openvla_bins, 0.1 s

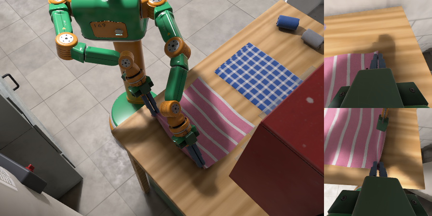R -27 13 1106, 42 77 48, -75 59 -30, 6. L 132 188 1006, 47 81 35, -77 57 -29, 2. Camera 1906, -3 -48 -87

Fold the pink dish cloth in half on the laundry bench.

126 127 124 127 129 127 0 127 127 125 127 130 130 0
